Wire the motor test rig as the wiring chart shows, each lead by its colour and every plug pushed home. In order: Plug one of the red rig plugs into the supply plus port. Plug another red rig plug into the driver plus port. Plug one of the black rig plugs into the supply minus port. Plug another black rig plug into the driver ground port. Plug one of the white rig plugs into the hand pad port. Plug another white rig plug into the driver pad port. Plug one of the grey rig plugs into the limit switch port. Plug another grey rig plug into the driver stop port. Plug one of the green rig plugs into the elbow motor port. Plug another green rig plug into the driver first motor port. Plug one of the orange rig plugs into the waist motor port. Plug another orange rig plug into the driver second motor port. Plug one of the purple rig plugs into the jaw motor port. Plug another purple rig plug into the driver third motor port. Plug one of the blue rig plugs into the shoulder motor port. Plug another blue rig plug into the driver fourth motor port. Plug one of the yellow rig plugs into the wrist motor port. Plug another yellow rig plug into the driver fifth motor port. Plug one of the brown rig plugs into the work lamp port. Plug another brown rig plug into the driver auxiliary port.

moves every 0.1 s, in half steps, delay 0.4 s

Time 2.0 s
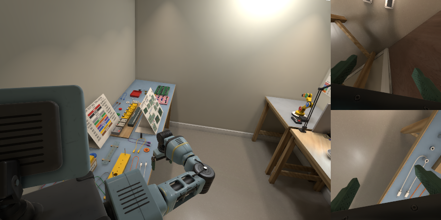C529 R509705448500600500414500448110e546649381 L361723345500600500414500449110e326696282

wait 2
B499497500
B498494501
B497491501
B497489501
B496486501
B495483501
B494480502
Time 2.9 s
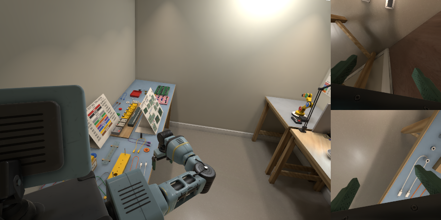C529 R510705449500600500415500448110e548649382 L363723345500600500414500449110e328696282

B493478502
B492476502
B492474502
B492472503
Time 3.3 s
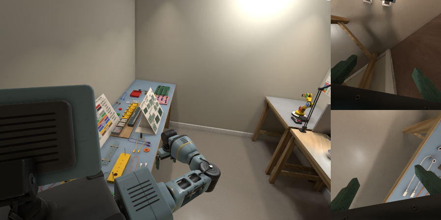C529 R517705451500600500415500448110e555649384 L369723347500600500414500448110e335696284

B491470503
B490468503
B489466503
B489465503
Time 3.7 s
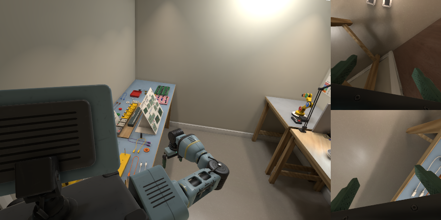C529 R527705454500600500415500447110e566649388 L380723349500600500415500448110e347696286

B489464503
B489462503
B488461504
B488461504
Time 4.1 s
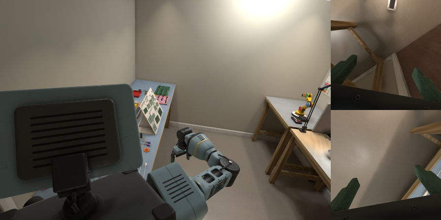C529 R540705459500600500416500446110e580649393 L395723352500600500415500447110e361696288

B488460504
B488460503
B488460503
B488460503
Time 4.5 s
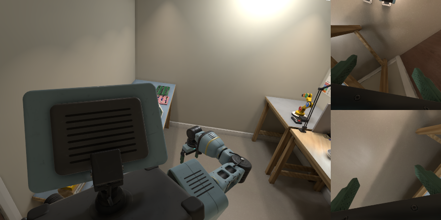C529 R556706464500600500416500445110e595649398 L411723356500600500416500446110e378696292

B488460504
B488460504
B488461504
B488462503
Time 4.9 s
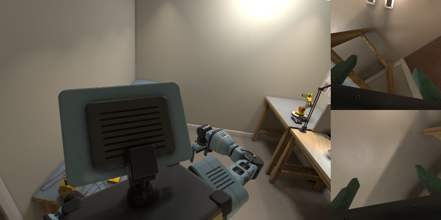C529 R571706470500600500417500445110e612649404 L428723360500600500416500445110e396696296

B488464503
B489465503
B490466503
B490468503
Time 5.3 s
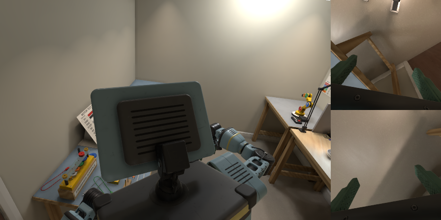C529 R587706476500600500417500444110e628649411 L444723364500600500417500444110e413696300

B491469503
B491471503
B492474502
B493476502
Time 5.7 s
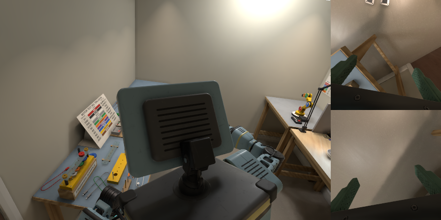C529 R600706481500600500418500443110e642649416 L459723368500600500417500444110e428696303

B493478502
B494480502
B495483501
B496486501
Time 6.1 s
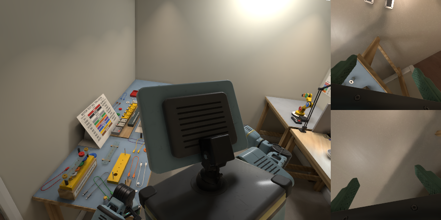C529 R610706485500600500418500442110e652649421 L470723371500600500418500443110e439696306

B496489501
B497491501
B498494501
hold
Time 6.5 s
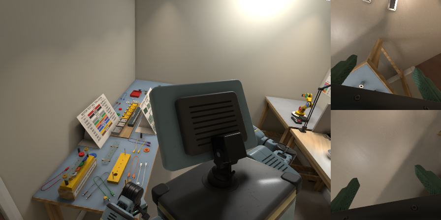C529 R617706488500600500418500442110e660649424 L477723373500600500418500443110e447696308

B501498500
B503496500
B506492501
B510487502
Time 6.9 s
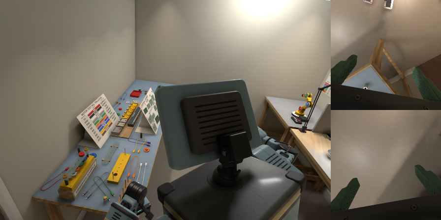C529 R620706489500600500419500442110e662649425 L480723374500600500418500442110e450696309

B513483502
B516480503
B519477503
B522473504
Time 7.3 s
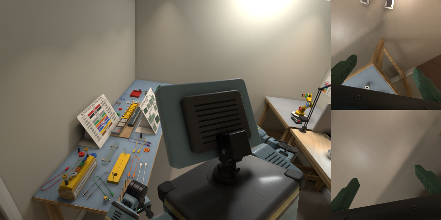C529 R620705492500600500419500442110e663649429 L481723377500600500418500442110e451696312

B525470504
B527468504
B528465505
B529464505
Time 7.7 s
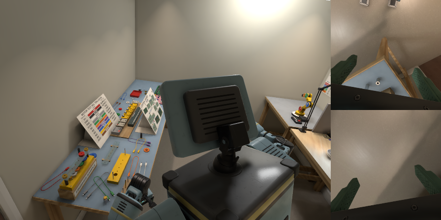C529 R622705505500600500419500441110e665649442 L484723389500600500419500441110e455696323

B530463505
B531462505
B531461505
B531462505
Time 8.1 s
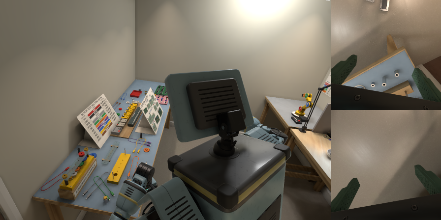C529 R624705525500600500420500440110e669649462 L488723406500600500420500440110e460696340

B531463505
B530464505
B528465505
B526467505
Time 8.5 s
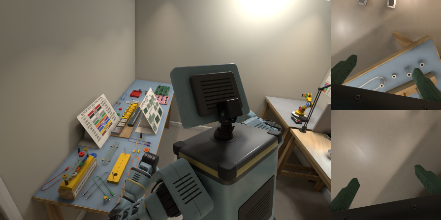C529 R627706546500600500421500439110e672649484 L492723426500600500421500439110e465696359

B524470504
B522473504
B520476503
B517479503
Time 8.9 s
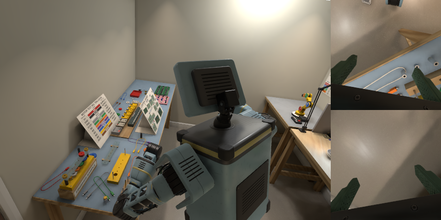C529 R629706566500600500422500437110e675649505 L496723444500600500422500438110e470696377

B514483502
B511487502
B507491501
B504495501
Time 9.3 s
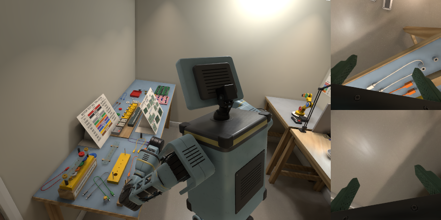C529 R630706580500600500423500437110e677649519 L499723457500600500422500437110e473696389

hold
hold
hold
hold
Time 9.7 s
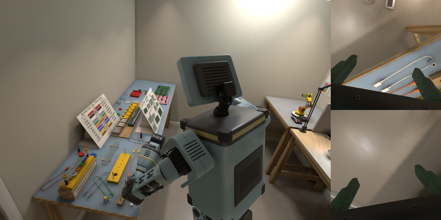C529 R631706586500600500423500436110e678649525 L500723462500600500423500437110e474696394

hold
R494494488494504501460 L489498502500508500460e480484498
R484486471489510502460 L474494502500518500460e458466497
R471476448483520503460 L453490504502530501460e439444493
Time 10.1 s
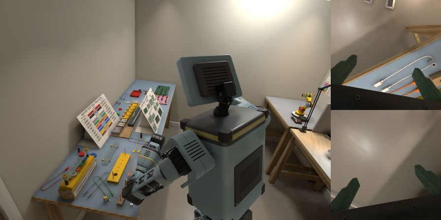C529 R631705586500600500423500436110e678649525 L499723461500600500423500437110e474696394

R462468429476526503460 L438488505502542501460e428428488
R452458415468532504460 L422482506502552501460e431422483
R445456405464536506466e500490503 L415482506500558500466e451436480
R443452401462536505500e506474502 L412480507502560501500e463448479
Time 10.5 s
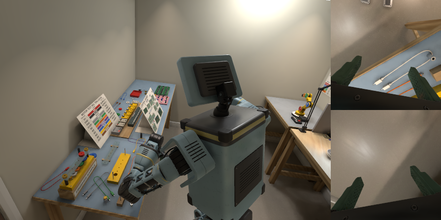C529 R627703580499600493418495443079e678649525 L494722462500600500415500447079e467689393

R442452398462538505500 L412482507503560500500
R442452398462538505500 L412482507502562501500
R441452400461538507500 L411480508503562502500
R440452401461538507500e514480490 L411482508503562502500
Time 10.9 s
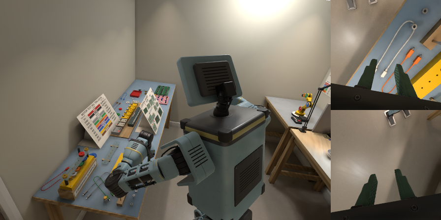C529 R616693560491595470407481468030e678646525 L476718464499600501401500486031e455675390

R440450401461538507500e514494488 L411482508502562501500
R439448403461538507500 L411482508502562501500
R439450406462538505500 L414482508503560502500
R443454414467536506500 L421484505503556502500
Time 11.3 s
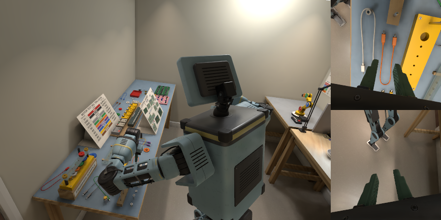C529 R603684539476584451404473501030e681641524 L457715465500600503405499531031e450666387

R451460424469530505500 L431486505500550503500
R463470445477522505500 L449490503500536503500
R475480466485516504500 L468494504502524501500
R488490482 L484498501502512501500
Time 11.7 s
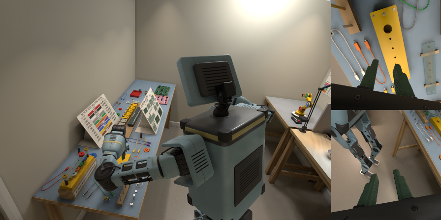C529 R591673519459568440409475533030e683647520 L439711467502600505428498569031e447661388

R496496495496502502500
hold
hold
R500500500
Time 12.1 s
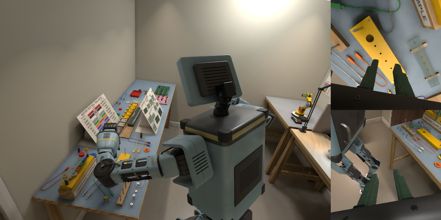C529 R585669510450560438415478547030e684652518 L431709467502600505443497582031e447659389

B504498503
B511494508
B519490514
B527486520
B535482525
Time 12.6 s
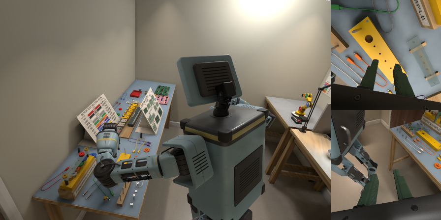C529 R585669510449559437415477547030e683652519 L431709467501600506443496582031e447659389

B541479530
B547476534
B552474538
B557472541
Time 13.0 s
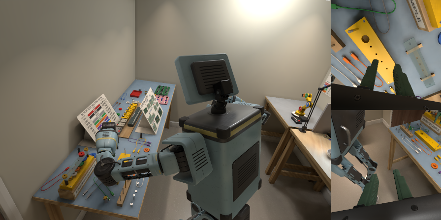C529 R579669520452559435413477543030e675652536 L427709470501600506439496579031e446659394

B560471543
B562470544
B562469545
B562469545
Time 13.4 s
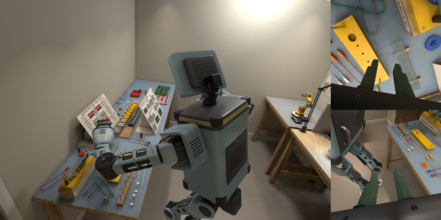C529 R562669542460559430409477534030e655652570 L417709476500600506431496572031e443659403

B562469545
B560471543
B556472541
L498500499 B552474538
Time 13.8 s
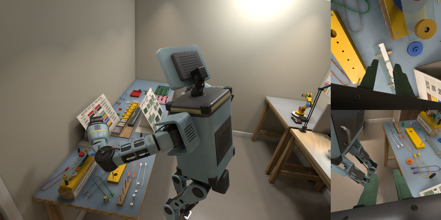C529 R538669568469559425405477521030e626652608 L402709483500600506422496562031e439659414

B547476534
B541479529
B534483525
B527486520
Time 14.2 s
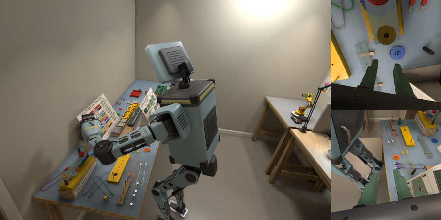C529 R512669589479559422403478509030e596652639 L388710488499600506414496552031e434659423

B519490514
B511494508
hold
hold
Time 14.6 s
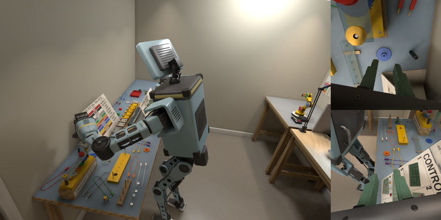C529 R493669601486559420403478500030e574652657 L379710490499600505410497544031e430659429

L492502487500502500500
L477508474500504500500
L458516456500506500500
L445522442500508500500
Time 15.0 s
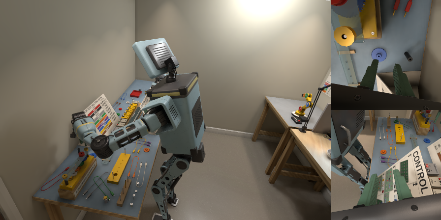C529 R489669604488559420403478498030e570652660 L376710490499600505409496542031e429659430

L440532433500508500500
L440540433500508503500
L452550449500508503500
L470554469499506502500
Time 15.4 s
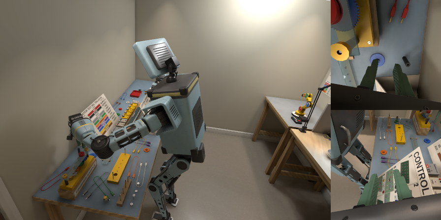C529 R489669604488559420403477499030e571652659 L370712483499600505411497545031e429658429

L486550488
L496538499
L502522501
L502508501500500500500
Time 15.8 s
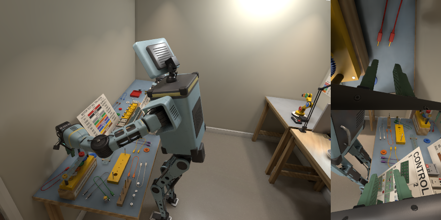C529 R489669604487559420403477499030e571652659 L359721471499600506414496551031e428660433

hold
hold
L498500496
L497500493
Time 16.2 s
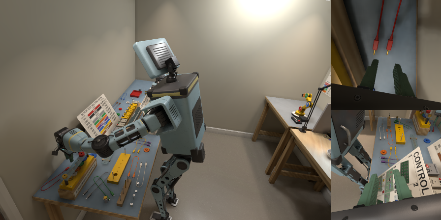C529 R489669604488559420403477499030e571652659 L358728470499600506414496551031e428662435

L497500490
L496500492
hold
L500500500
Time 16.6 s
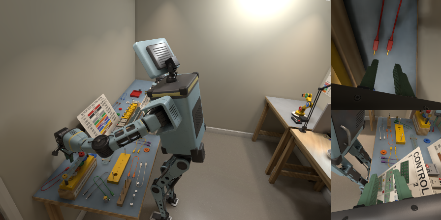C529 R489669604488559420403477498030e571652659 L358728469499600506414496551031e428662435

hold
hold
L498512499500500500492
L494528498
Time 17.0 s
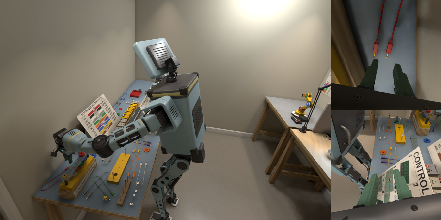C529 R489669604488559420403477499030e571652659 L357728468499600506414496551031e428661435

L491544499
L491552499500498500500
L494550498
L496540499
L497526500
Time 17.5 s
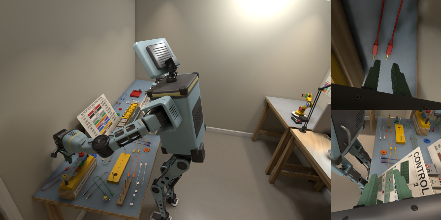C529 R489669604488559420403477499030e571652659 L357732468499600506414496551023e428663438

L500516500497500500478
hold
L500502500500500500500
hold
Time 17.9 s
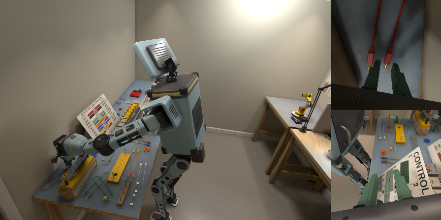C529 R489669604488559420403477499030e571652659 L355742468499600506414496550023e427666444

L500498500
R497494498 L500484500
R491488496498502499500 L501466498
R484478491497504498500 L501438498
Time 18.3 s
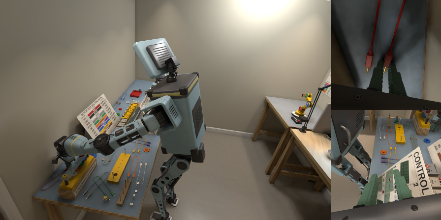C529 R489669604488559420403477498030e571652659 L355743468499600505414496550011e427666444

R479470488496506499500 L502416497501496498500e499466460
R475464487496506499500 L502406497504484498500e499460460
R474464489494506498500 L505412493508474496500
R474470492497506498500e480464511 L501428491509464494500
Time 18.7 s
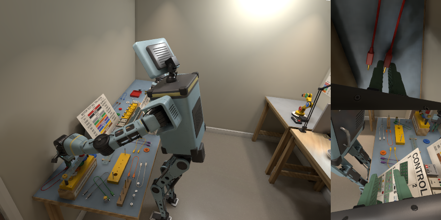C529 R488667603487558420402478500030e569649661 L356738468499600505414496550011e427664440

R479476492497504498500 L502448490510458492500
R479476492496502499500 L501452491513452492500
R477474491496504499500 L498450489514444490500
R475470490 L498444486517436490500
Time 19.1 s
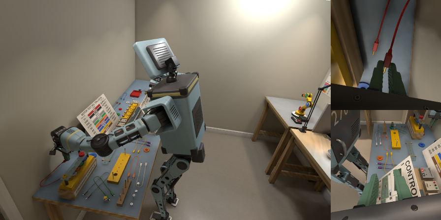C529 R483659600484556419402479505030e565638664 L356719466499600509407496538011e428657432

R475470490497504500500 L499442484517432490500
R474470492496504499500 L500444483517430490500
R474470492497504498500 L499442484517430490500
R474470492497504498500 L496442485517430490500
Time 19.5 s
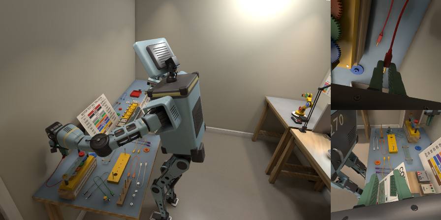C529 R478654599482554418402480508030e557647664 L356708464500598518400501499011e429654428

R474470492496504499500 L496444485517430490500
R474470492496504499500 L497444483517432490500e517482465
R474470492496504499500 L497442483519432491500
R474470492496504499500 L495442482518430488500
